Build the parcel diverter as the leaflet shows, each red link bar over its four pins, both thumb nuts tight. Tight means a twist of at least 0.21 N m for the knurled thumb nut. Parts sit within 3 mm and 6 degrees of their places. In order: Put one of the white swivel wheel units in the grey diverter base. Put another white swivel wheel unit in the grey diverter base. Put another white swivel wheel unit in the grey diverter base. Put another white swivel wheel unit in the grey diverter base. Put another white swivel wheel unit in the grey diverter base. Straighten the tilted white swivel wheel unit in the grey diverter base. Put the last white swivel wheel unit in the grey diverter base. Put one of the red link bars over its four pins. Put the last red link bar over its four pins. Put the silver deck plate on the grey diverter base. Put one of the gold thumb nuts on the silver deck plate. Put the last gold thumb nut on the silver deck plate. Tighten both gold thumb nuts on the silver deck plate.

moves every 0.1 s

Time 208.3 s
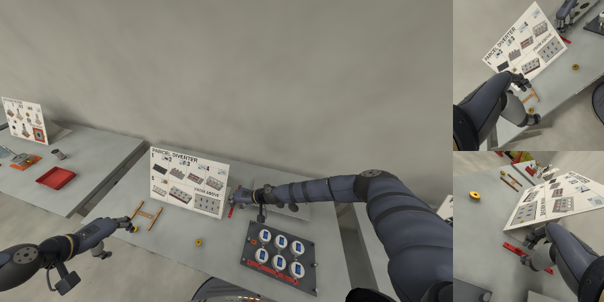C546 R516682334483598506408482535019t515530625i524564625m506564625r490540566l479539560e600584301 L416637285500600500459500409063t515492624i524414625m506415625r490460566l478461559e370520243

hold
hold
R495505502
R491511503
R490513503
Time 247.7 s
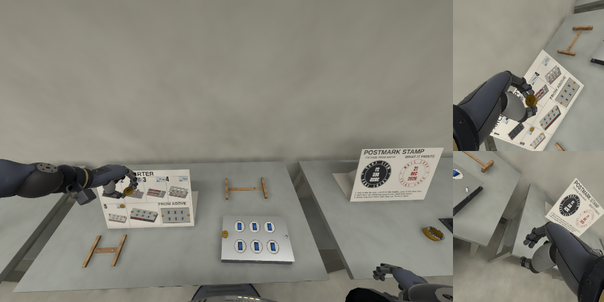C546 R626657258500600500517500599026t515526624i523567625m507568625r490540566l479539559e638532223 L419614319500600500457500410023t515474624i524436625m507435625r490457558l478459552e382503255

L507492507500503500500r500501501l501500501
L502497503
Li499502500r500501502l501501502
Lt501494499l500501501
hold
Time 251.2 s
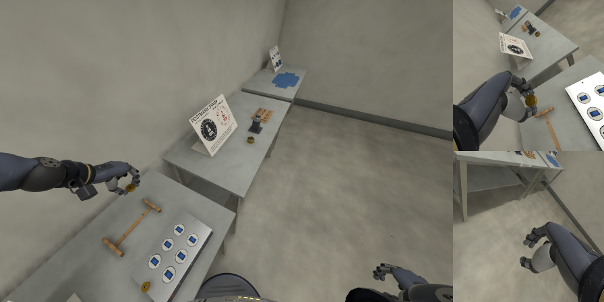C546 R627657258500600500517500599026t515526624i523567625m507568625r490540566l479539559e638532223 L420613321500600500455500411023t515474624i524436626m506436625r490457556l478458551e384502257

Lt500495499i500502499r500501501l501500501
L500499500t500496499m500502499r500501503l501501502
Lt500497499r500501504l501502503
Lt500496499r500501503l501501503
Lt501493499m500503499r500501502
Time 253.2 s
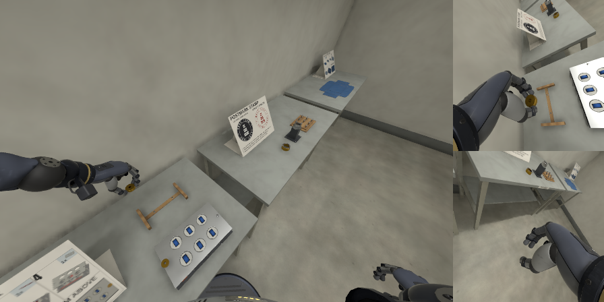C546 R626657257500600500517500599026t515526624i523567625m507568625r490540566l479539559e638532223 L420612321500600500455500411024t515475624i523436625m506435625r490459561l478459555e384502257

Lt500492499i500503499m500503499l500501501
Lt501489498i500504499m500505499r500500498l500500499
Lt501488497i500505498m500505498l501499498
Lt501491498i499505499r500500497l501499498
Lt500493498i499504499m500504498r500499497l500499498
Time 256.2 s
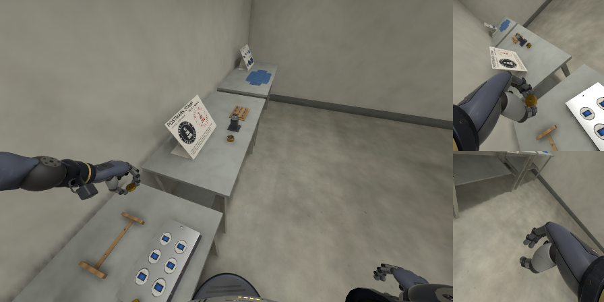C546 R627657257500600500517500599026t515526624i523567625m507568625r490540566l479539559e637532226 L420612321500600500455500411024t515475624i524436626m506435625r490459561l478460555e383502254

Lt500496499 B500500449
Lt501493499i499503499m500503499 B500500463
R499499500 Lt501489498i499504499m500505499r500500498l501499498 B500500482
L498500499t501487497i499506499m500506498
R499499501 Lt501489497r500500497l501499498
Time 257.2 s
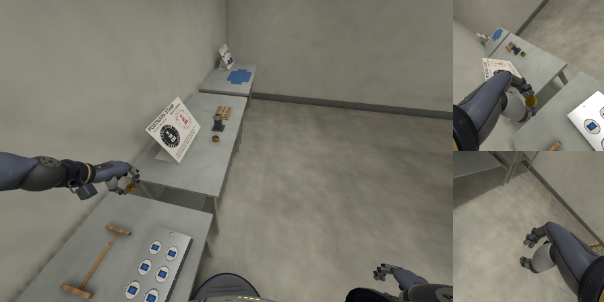C546 R626657257500600500517500599026t515526624i523567625m507568625r490540566l479539559e637532223 L420612321500600500455500411024t515474624i524436626m506435625r490458558l478459553e384502257

Li500501500r500501503l500501503
Lt501494499i499502499
Lt501489498i499504499m500504499l501500500
L502505497502497498500t501488497i499505498m500505498r500499498l501499498
L504513492504492496500m500506498
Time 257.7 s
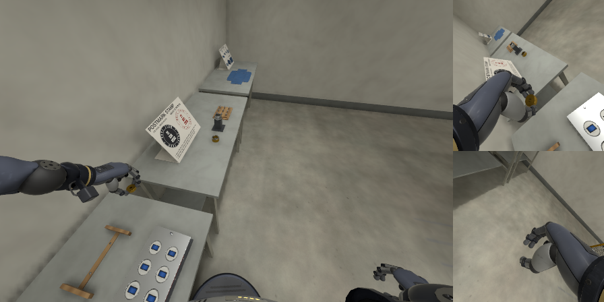C546 R626657257500600500517500599026t515526624i523568625m507568625r490540566l479539559e637532223 L420613320501600501456502410023t515473624i524436625m506435625r490459560l479460554e383503256

L506523486506487492500t501490498r500499497l500499498
L508531482508482488500i499506499r499499497l500499498
L511539477509477485500t501489498e462581467
L513544474509475483500e472590462
L517546475508476484500t501491498i499504499m500504499l500500499
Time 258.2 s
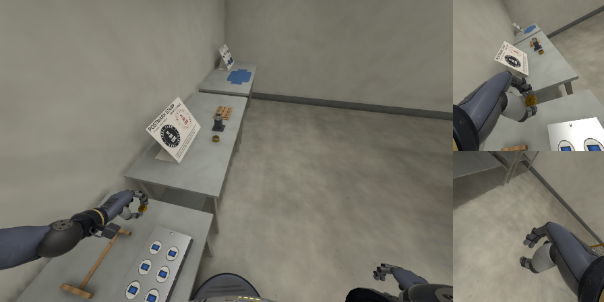C546 R627657258500600500517500599026t515526624i523568625m507568625r490540566l479539559e638532223 L428634309523595522499523403023t515473624i524436626m506435625r490457557l478458552e365540241

L520545478507480489500t501494499i499503499m500503499
L515531489503491504500t500495499i500502499r500500501l500500501
L508510503498505520500t500496499m500502499r500501502l501501502
L504498512494514529500t500497499i500501500r500501504l501501503
L503496515491517531500r500501504l501501503
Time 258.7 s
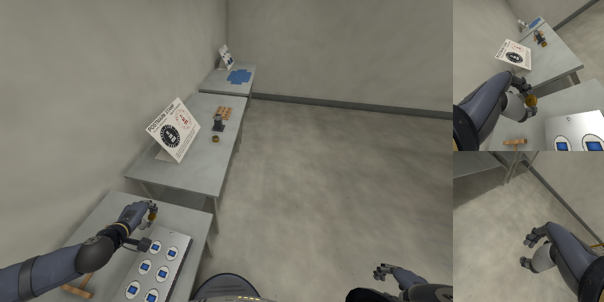C546 R626657258500600500517500599026t515526624i523567625m507568625r490540566l479539559e638532223 L432644308498597523493522403024t515474624i524436625m506435625r490459559l479459554e366573231

L503497515489518531500t500495499i499502500l500501503
L503497514487518531500t500492499i499503499m500504499r500500501l500500501
L506510508488511522500t501491498i499504499r500500498l500500499
L511530501490499508500l501499498
L512543493495488494500t500494499r500499498e517530498
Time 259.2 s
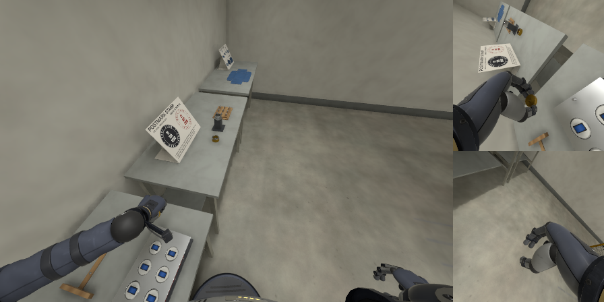C546 R626657257500600500517500599026t515526624i523567625m507568625r490540566l479539559e637532223 L435652312467594504475496403023t515473624i524436626m506435626r490459559l479459554e376594241

L511546487501480482500t500496499i500503499m500503499
L509544485503478479500i500502499r500500501l500500501
L508540486502480481500t500497499r500501502l500501501
L506532490501486486500r500501502l500501502
L503524494500492492500t500493499i499503500m500504499
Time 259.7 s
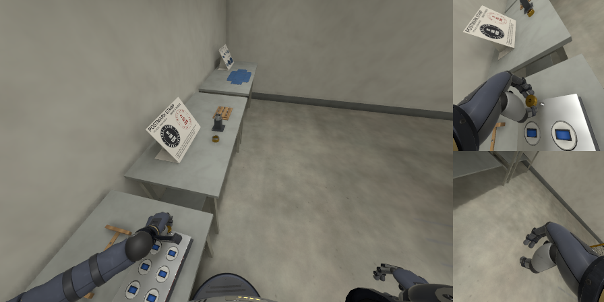C545 R627657258500600500517500599026t515526624i523567625m507568625r490540566l479539559e638532223 L440674305498600500507500400024t515475624i524436625m506435626r490459561l478460555e382604231

L501515497500496496500t501489498i499504499m500505498r500499499l500499499
L500506500t501487497i499505499m500506498r500499497l501499498
L500501500t500490498m500505498l501499498
Lt500493498i500503499m500504498r500499497l500499498
Lt500495499i500502500m500503499r500500499l500500499
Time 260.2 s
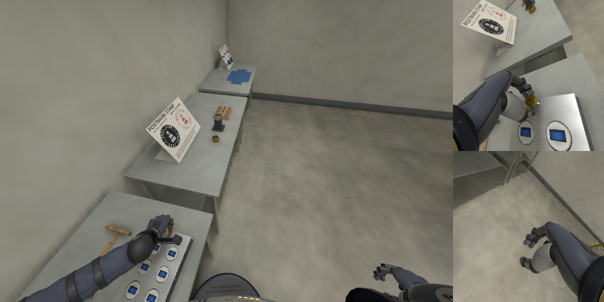C546 R627657257500600500517500599026t515526624i523567625m507568625r490540566l479539559e638532223 L440677305500600500510500400023t515473624i524436625m506435625r490458558l479459553e384605229

L501502500t500496499r500500501l500501501
L502506500r500501502
L501507500m500503499r500501502l501501502
L500507500t500497499m500502499r500501502
L500507500i499501499r500500502l500500502
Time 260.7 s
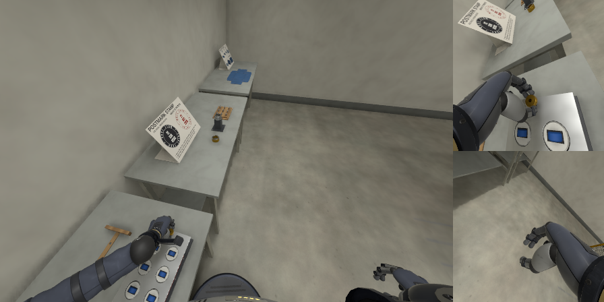C546 R627657257500600500517500599026t515526624i523567625m507568625r490540566l479539559e638532223 L441679305500600500510500400024t515474624i524436626m506435626r490459560l479460555e385607229

L500507500r500500502l500500502
L500505500500507500500t500494499i500502499m500503499
L500502500500517500500t501489498i500504499m500505498r500500499l500500499
L500501499499531500500t501484497i499506499m500507498r500499497l500499498
L501502499499544500500t501483496i499507498m500508497e473463531
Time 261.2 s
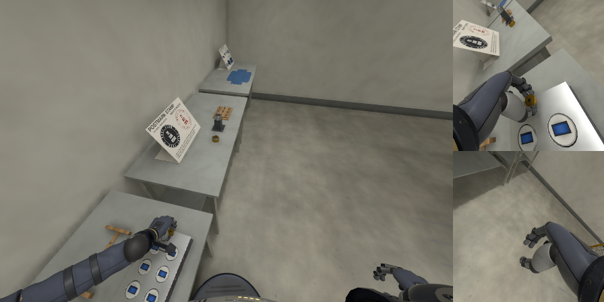C545 R626657258500600500517500599026t515526624i523568625m507568625r490540566l479539559e638532224 L441681305499600500474500403022t515473624i524436625m506435625r490458560l478460555e380601233

L500501500500544500500t501485496r500500497l501499498
L499501500500535499500t501488497i499505499m500506498r500499497l501499498
L500501499499528499500t501491498i499503499m500504499l500499498
L500501499499526500500t500493498m500503499l500500498e495480530
L500501499500524500500t500494499i500502499m500503499
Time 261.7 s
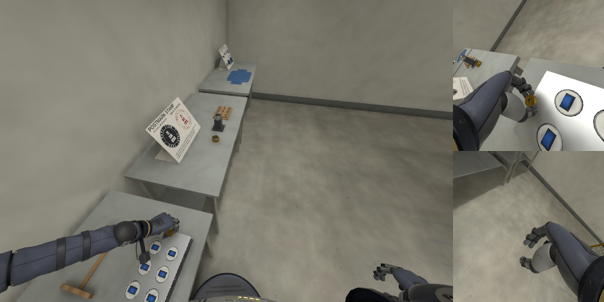C546 R626657258500600500517500599026t515526624i523567625m507568625r490540566l479539559e638532223 L441681304499600500423500436023t515474624i524436625m506436625r490457557l478459552e372585250

L500501499500521499500r499500501l500501501
L500501500499518499500t500491498i499504499m500504499
L499501500500512500500t500489497i499505499l501500500
Lt500490498m500505499r500500499l500499499
hold
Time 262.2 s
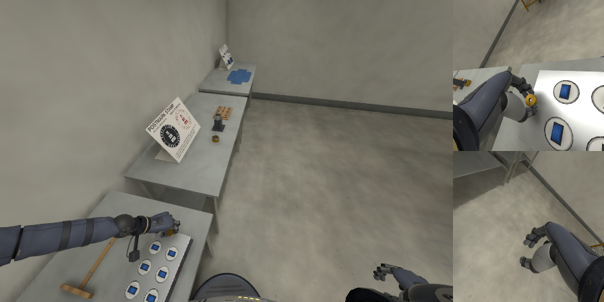C546 R626657257500600500517500599026t515526624i523567625m507568625r490540566l479539559e637532223 L440681304500600501411500455023t516473624i524435625m506435625r490457557l478459552e372577262

Lt498491498r500499498
Lt499492498i499504499m500504498
Lt500497499i500502499m500502499r500501500
L500500500t500501500i500499500m500499500r500501501
L500494499t500502500i500498500m500498500
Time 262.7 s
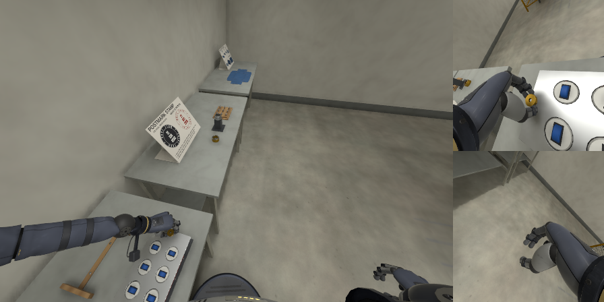C546 R626657257500600500517500599026t515526624i523567625m507568625r490540566l479539559e638532223 L441681304500600500411500455024t516474624i524435625m506435625r490458557l478458552e373577263

L499486499t500503500i500497500m500497500
L493477499500495500500t500504500i500496500m500496500
L485472499500489500500t500508500i500490500m500490500r500501502l501502502
L477471498499482500500t499506500i500492500r500503504l500501503
L470471498500476500500m500495500r500501506l501502505
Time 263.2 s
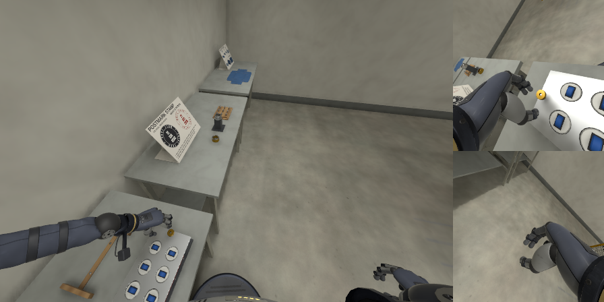C546 R627657257500600500517500599026t515526624i523567625m507568625r490540566l479539559e638532223 L433667304500600500422500437043t515482624i524424625m506424625r490460560l478460554e368570251

L469474498500476500500
L473478499500479500500r500499503l500500502
L480483500500484500500r500500502l500500502
L486488499500489500500r500500502
L492494500500494500500
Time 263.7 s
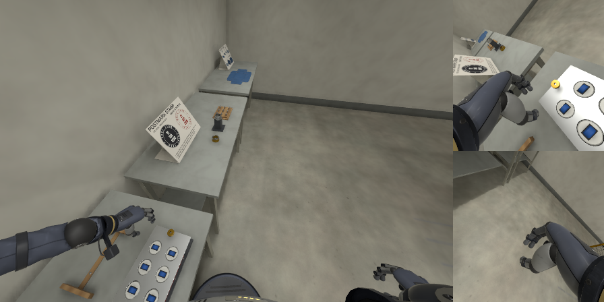C546 R627657257500600500517500599026t515526624i523567625m507568625r490540566l479539559e638532223 L421658303500600500445500417044t515483624i524424625m506424625r490459565l478461558e364560238

Lr500500501l501500501
Ll501500501
hold
hold
B500500506
B500500518
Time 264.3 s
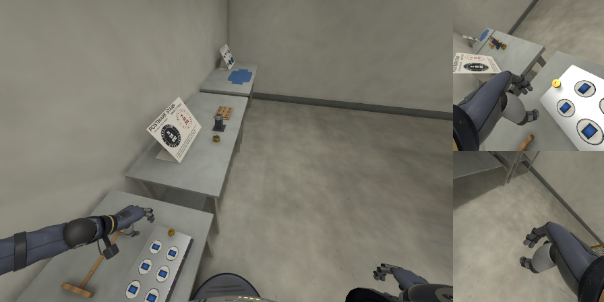C546 R626657257500600500517500599026t515526624i523567625m507568625r490540566l479539559e638532222 L421657303500600500446500416044t515483624i524424625m506424625r490459566l479461559e364560239

B500500533
R499500501 L499500499 B500500546
L498500499 B500500556
R499499501 L498500499500499500500 B500500564
B500500570
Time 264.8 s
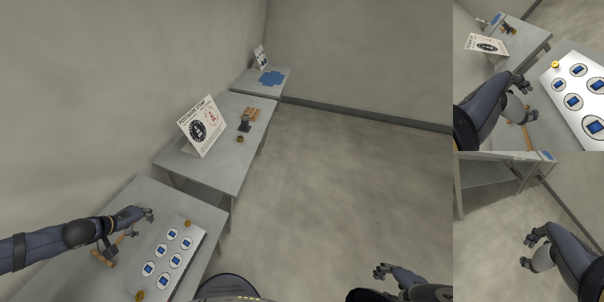C546 R626657258500600500517500599026t515526624i523567625m507568625r490540566l479539559e638532219 L420657303499600500447500415044t515483624i524424625m506424625r490459566l479461559e365559241

R500500500 B500500572
B500500570
B500500566
B500500559
B500500550
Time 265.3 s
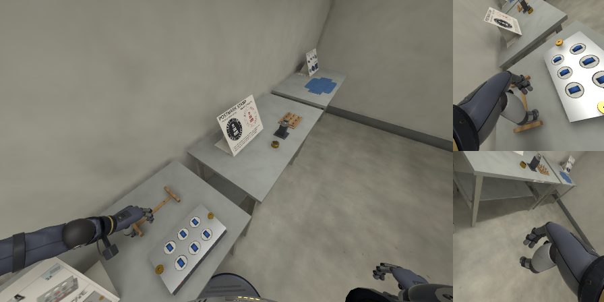C546 R626657258500600500517500599026t515526624i523568625m507568625r490540566l479539559e638532220 L420657303500600500447500415044t515483624i524424625m506424625r490459566l479461559e365559240

L501500500 B500500537
R501500499 B500500523
B500500509
R501500498 L502500501
hold
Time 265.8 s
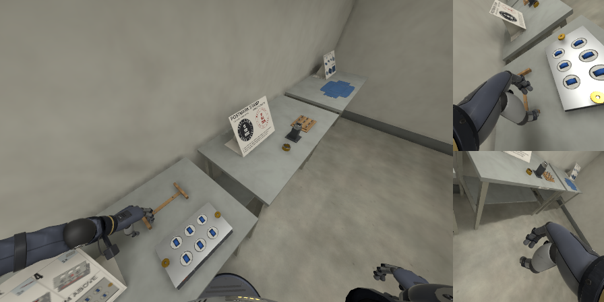C546 R627657257500600500517500599026t515526624i523567625m507568625r490540566l479539559e638532223 L421658303500600500447500415044t515483624i524424625m506424625r490459566l479461559e364560238

R500500500
L499500500
hold
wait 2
R491501504500498500500t500499500 L503502497500495500500
R481502509500495500500i500501500m500501500 L506505493500489500500
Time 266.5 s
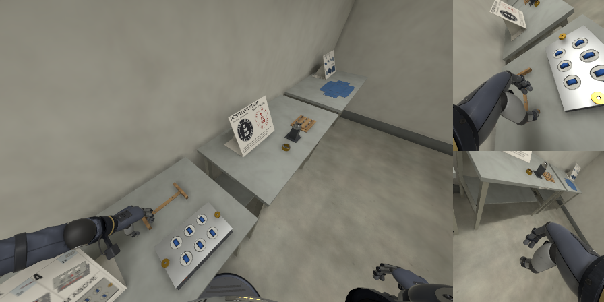C546 R625657258500600500515500599026t515526624i523567625m507568625r490540566l479539559e638532224 L421658303499600500449500414044t515483624i524424625m506424625r490459566l479461559e364560238

R471503514500493500500 L509507490500483500500
R463504519500491500500t500499500i500502500 L511508487500478500500
R455505523500489500500 L514510485500472500500
R449506526500487500500t501498500m500501500 L516511483501469500500
R446507527500486500500 L517511481501467500500
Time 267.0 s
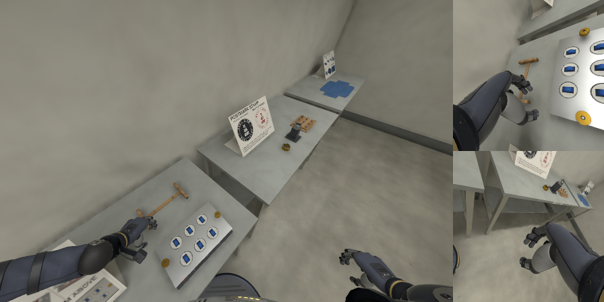C546 R603660269500600500497500600030t515524624i523570625m507569625r490540566l479539559e641542231 L428663295500600500492500400044t515483624i524424625m506424625r490459566l479461559e366570240

R445507527500486500500t500498500i500501500m500502500 L517512481500467500500
R445506526500487500500t500499500 L517513481499467500500
R445506527500487500500t500499500i500502500m500502500 L516513480499467500500e522548506
R445506527500486500500t500499500 L516513481500467500500e526548505
R445507527501486500500t500498500i500502500 L516513482500468501500e530547502
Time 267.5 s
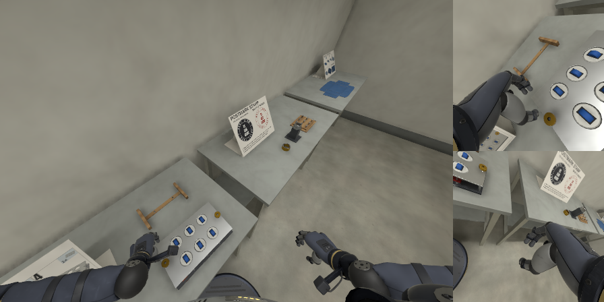C546 R573664284500600499471501596034t515523624i523571625m507572625r490540566l479539559e640563247 L437669285501600501553501415044t515483624i524424625m506424625r490459566l479461559e376594242

R445507527501486500500m500501500 L515513483499472501500
R446507527500487500500t500498500m500501500e479537544 L513512486499476500500
R446507527500487501500i500501500e474532547 L509512489499482500500
R445507527500486500500i500501500m500502500 L505510493499488500500
R445506527500486500500t500499500 L502506496499494500500
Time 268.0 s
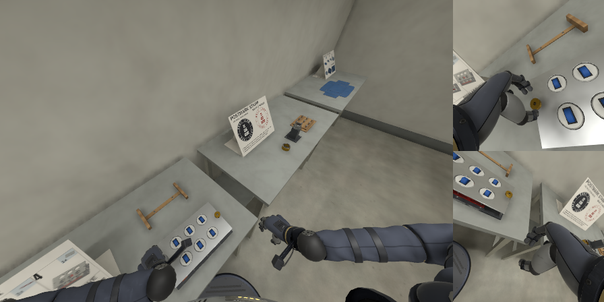C546 R542668299500600500447501585037t515520624i523573625m507573625r490540566l479539559e627583271 L442675278500600500582500443044t515483624i524424625m506424625r490459566l479461559e388610240

R445506527500487500500t500498500i500502500
R445506527500487501500e459514544
R445507526501487501500t500498500m500501500e456509543 L501500500
R446507527501487500500
R447506526500487500500i500501500m500502500
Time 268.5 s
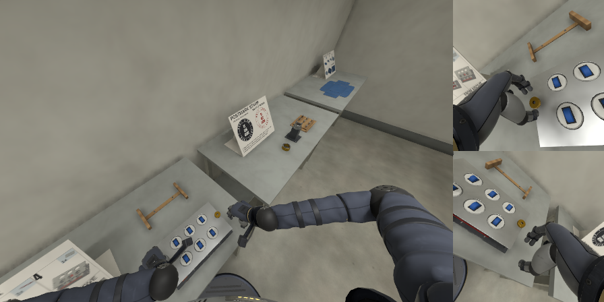C546 R515671313500600500429500570041t515518624i523575625m507575625r490540566l479539559e604590295 L443676277500600500583500444044t515483624i524424625m506424625r490459566l479461559e389611240

R452505523500488501500
R460505519500490501500
R471506514501493500500e469497516
R482507509501496500500t500499500
R491504504500498501500
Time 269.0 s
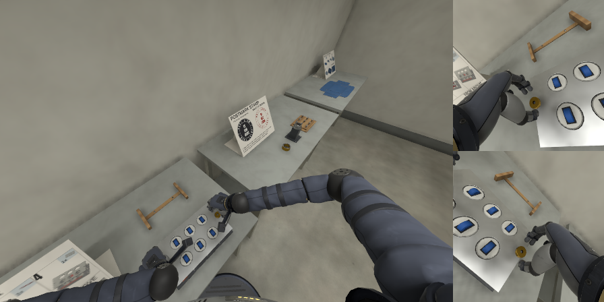C546 R493675324501600500417500556043t515518624i523576625m507576625r490540566l479539559e584590306 L443676277500600500583500444044t515483624i524424625m506424625r490459566l479461559e389611240

R498501501
hold
L500500500
R500501500t500502500i500498500m500498500 L500501500
R501506499t501507499i500497500m499497500r500500499 L499506500t500493499i499504499m500504499
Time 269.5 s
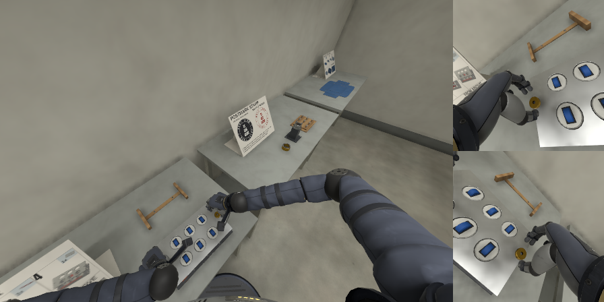C546 R492676325500600500417500555043t515518624i523576625m507576625r490540566l479539559e584590307 L443676277500600500583500444044t515483624i524424625m506424625r490459566l479461559e389611240

R501510499t500503500m500497500r500499500 L499510499t500497500i500504500m500504500
R502512499t501506500i500497500m500497500r500500499 L500512498t500494500i500503500m500503500
R502511499t501514497i499493499m500493498r500500497l500500498 L500511498t501485497i499507499m500507498r500500497l500500498
R501507499500501499500t500503500i500495500m500496500r500500501l500500501 L500506499500501500500t500497500i500504500m500505500r500500501l500500501
R500502499500504499500t499497501i501496501m500496501r500500501l500500501 L500502500500504500500t500504501i500504501l500500501
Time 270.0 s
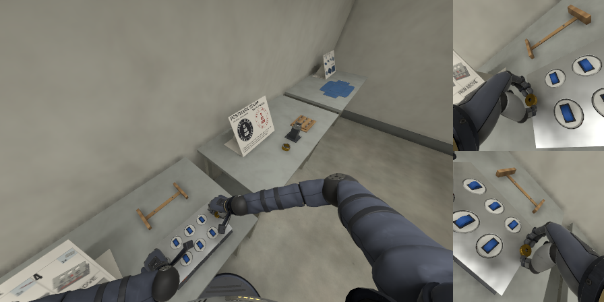C546 R493681324500600500417500556025t516528623i523569625m506569624r490540564l478539558e583593305 L443681277500600500583500444026t516473623i523432625m506432624r490459564l479461558e390612239

R499500500500513500500i501502500m500498501 L499500501500513500500i500502501m500503501r500500502
R499500500500524500500i500502500m500496501e501523483 L499500501500524500500t500501500i500502500m500500501e484483505
R500500500500539500500t501513497i499493498m500495498r500500499l501500499e492532477 L500500500500539500500t501485497i499506498m500506498r500500498l500500499
R500500500501552500500t503526492i498485497m499489496r500500497l501500497 L500499500500552500500t500496500i500502500m500502500r500501500l501500500
R500500500501558500500t504534486i498481494m499486493e467538474 L499499500500557500500t500496500i500501500m500502500
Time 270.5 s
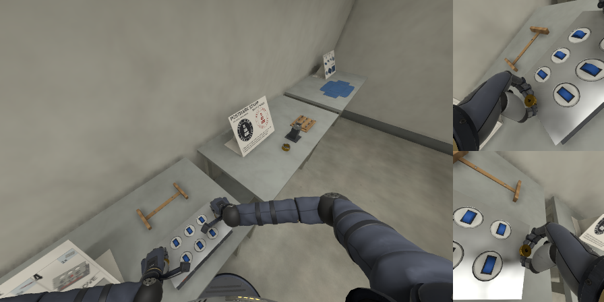C546 R492682324500600499461501592022t514528624i524566625m506565624r490540565l479539559e579608294 L442682277499600500538500407024t516474624i523435625m506435625r490460565l479461559e379600241

R500500500501559500500r500500497l501500497 L499499500500558499500t500484496i499507498m500508497r500500498l500500498
R500500501501558499500t504531488i497482494m500486494r500500497l501501497e451526478 L500500500500559499500t501471489i498514495m499514494r500500497l500500497
R500499501500557499500t503523492i498487496m500490496r500500498l500500498 L500500500500557499500t501477492i499511496m500511495r500500498l500500498
R501499501500547499500t501508498i499496499m500497499r500500501l500500501 L500499501500546499500t500494498i500503499m500503499r500500501l501500501
R501500501500531499500t501500500i500501500m500501500e469504492 L500499501500531499500t500503501i500498501m501498501r500500502l500500502
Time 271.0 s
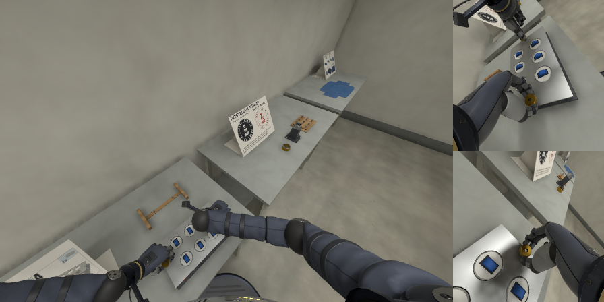C546 R493681324499600500554501584021t513528624i524565625m506564624r490540561l479539555e556621283 L443682277499600500445500416022t517472624i524435625m506436625r490460564l479461557e370580244

R501500501501505499500t501499500i500503500m500503500 L500499500500505499500t499504501i500497501m500497501r500500502l500500502
R501499501501481500500t501498500i500504500m500504500 L500499500500480500500t499505500i500496500m500496500e502507497
R501499501500460500500t501498499i500504500 L501500500500460500500i500496500m500496500
R501500501500447500500t501499499e548483520 L502500501500448500500t500502500
R500500500500442500500 L501500501500443500500t500501500i500498500m500497500
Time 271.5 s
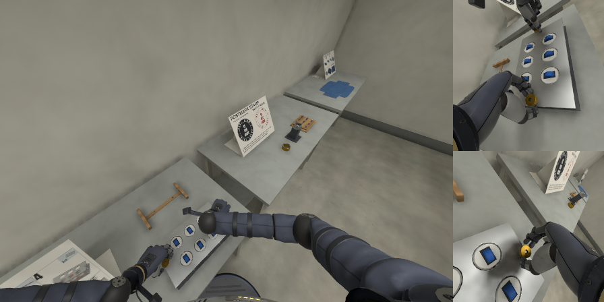C545 R493681325500600501521499598030t514524624i524570625m506568624r490540563l479539557e566617288 L443681277500600500478500402033t516478624i524430626m506430626r490460566l479461559e372586242

R500500499499441500500t501499501i500497501m500498501r500500503l500500503e546470524 L500500501500441500500t499495500i500505500m500505500
R500500498499440500500t501498501m500497501 L500500500500441501500t499494500i500506500e531547498
R500500498499442500500i500495500m500496501 L500500499500443501500
R500499499499453501500t500505499i499497499m500499499e515463525 L500500499500454501500t500497499m500501499
R500499499499469502500t501516497i499493498m500494497r500500498l500500499 L500501499499469501500t502487497i499505498m500505498r500499498l500500499
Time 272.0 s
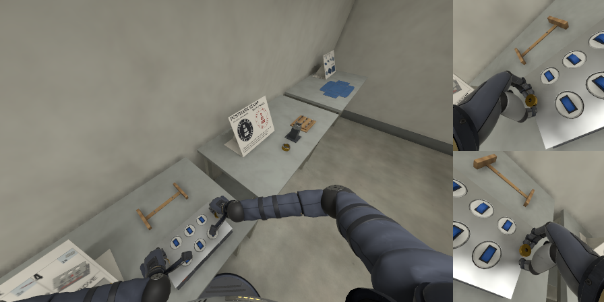C546 R493682324501600500427500568029t515523624i524568626m506566626r490540566l479539559e583599301 L442681277500600501573500431026t514475625i524435626m506434626r490460566l479461559e386608239

R499499499500494501500t502527492i498487496m500489495r500500497l501500497 L500501500499494501500t503478493i498510496m500510495r500500497l501500497
R500500499500519500500t503531488i498482494m500485494e500517488 L500500500500519501500t503478493r500500497e488488505
R500500498500539500500r500500497l501501497 L500499500501540500500t503481495m499509497r500500497l501499497
R499500499500552500500t504530488i497482494m499485494r500500497e480539472 L500499501500553500500t502478493i499511497m499510497r500500497
R499500500500558501500t504529489l500500498 L500500501500558500500t502475491i499513496m499512495r500500497l500500498
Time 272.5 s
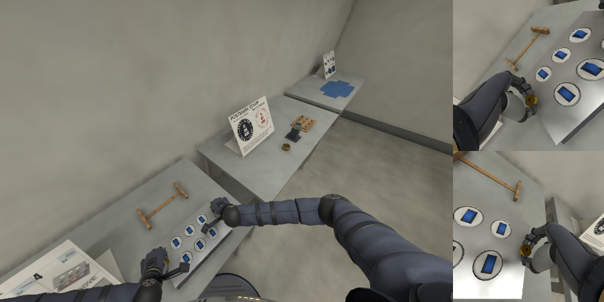C546 R493681324500600500461500592020t514529623i525566625m506564624r490540561l479540555e580608294 L442682277499600500538500407022t515473624i523436625m506436625r490460561l479460555e380600241

R499500500501559500500t504525491i497485496m499487495r500500497l500500498e457532476 L500500501500558499500t502473490i498514496r500500497l500500498
R500500500501559499500t504521493i498488496m500490496l500500498 L501500500499559499500t502474491i498512496m500511496l500500498
R500500501500557499500t503514496i498492498m500494498e447519480 L501500500499557500500t501481494i498509497m501508497
R500500501500547500500t501505499i499497499m500498499r500500501l500500501 L500499500500546499500t500494499i500503499m500503499r500500501l500500501
R501500500500532499500t500500499i500501500m500501500 L500499500500531499500t500501500i501500500m500499500
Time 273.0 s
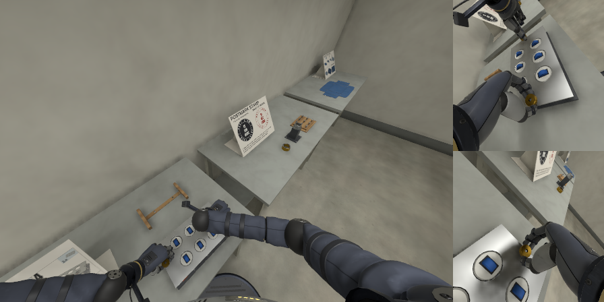C546 R493681324499600500559501581022t514527624i524565625m506563624r490540559l479540553e556621283 L443682277499600500440500420022t515473624i524435625m506436625r490460559l479460553e370580244

R501500500500506499500t500499500i500503500m500502500 L501499500500506499500t500502500i500499500m499498500
R500500501501480500500t501498500i500504500m500503500e518496508 L501500500500481499500t500503500i500498500m500497500e502507497
R500499501501460500500t501497500i500504500m500504500 L501500500500461500500t500504500i500496500m500496500
R501500500500448500500t501496500i500503500m500505500r500500502l500500502e548484520 L501500501500448500500t500503500
R501500500500442500500t501496500i500502500m500504500 L501500500500442500500m500497500r500500502l500500501
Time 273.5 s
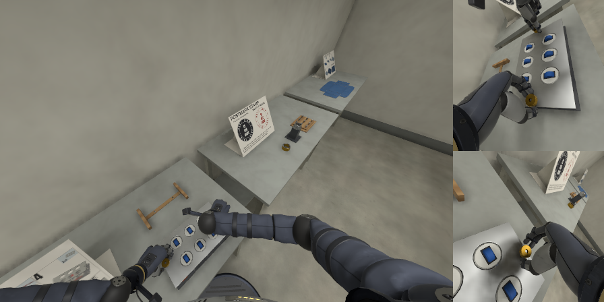C545 R493681324500600501521499598031t514523624i524570625m506569625r490540561l478540555e566617287 L443682277500600500478500402031t516477624i524431625m505431625r490460560l479460554e372586242

R500500500499441500500t501504501i499496500m501497501r500500506l501499505e547470523 L501500500500441501500t499495500i499504500m501504500r500500506l500501505e525545497
R500500499499441500500t500505501m501496501 L500500499500442501500m501504500
R500499499499443501500i500495500m500496500e528460528 L500500499500444501500i499505500m501504500
R500499499499454501500t500502500i500499500m500499500 L500500499500454501500i500501500m500500499
R500499500499469501500t501508498i499496499m500496498r500501499l500500499 L500500500499469501500t503484496i499506498m500505498r500499498l501500499
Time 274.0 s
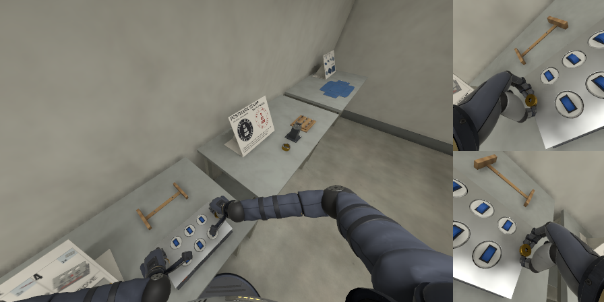C546 R493682324501600501431500573026t515526625i524568626m506567625r490540566l479539560e583599301 L442681277501600501568500426026t514475624i524434625m506434625r490460566l478461559e386609239

R499499499499494501500t502518494i499490497m500491496r500500497l500500497 L500501500499494501500t504472490i498512496m499512495r500500497l501500497e505505503
R499499499500519501500t503526490i498485495m499487494e500517487 L500500500500519500500t505468487i498514495m499514494
R499499499500540501500t502525491r500500497l501500497 L499500501500540500500t505469488i498515495m500514495r500500497l501500497
R499499500500553500500t503526490i498485495m499486495r500500497l501501497e479539472 L499500501500553500500t504470489r500500497
R499499501500558500500r500500497 L500500501500558500500t503472490i498514496m500512496l500499498
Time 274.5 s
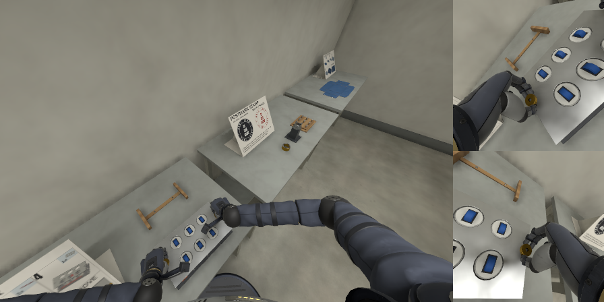C545 R493682324500600499460501592021t515530624i524567625m506565624r491540562l479539556e580609294 L442682277499600500538500408021t515472624i524436625m506436624r491460561l479461555e379600241

R499499501501559500500t503525491i498485496m500487496r500500497l500500498e456532476 L501500501500559500500t502476492i498511497m499510497r499500497l500500498
R500499501501560500500t503523492i497488497m500489496r500500497l500500498 L501500501500560499500t502480493i499509497m500507497l500500498
R500499502501558499500t502517495i498491498m500492497e446519481 L500500500500558499500t501486496i499506498m500505498r500500498l500500499
R501499501500547499500t501506499i500497499m500498499r500500501l500501500 L500500500500547499500t500495499i500502499m500502499r500500501
R501499501500534499500t501500500i501501500m500501500l500500501 L501500500499534499500t500501500i499500500m500499500l500500501
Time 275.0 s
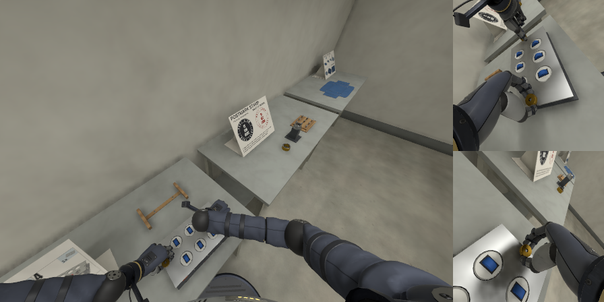C545 R493681324499600500559500581022t514528624i524566625m506564625r491540559l479540553e556621283 L443681277499600500440500420023t515473624i524435625m506436625r490460559l479460553e370580244

R501499501500519499500t501499500i500503500m500502500 L501499500500518500500t500502500i500499500m500498500r500500502
Rt501498500i500504500m500504500 L501500500500506500500t500503500i500497500m500497500
R501500500t501498500i500505500m500505500 Lt499503500i500496500m500496500
Rt502497499i500503500m500505500r500500502l500500502 Lt500504500i500495500m500495500r500500502l501500502
Rt502497499i499501500l501499503 Li500497500l500500502
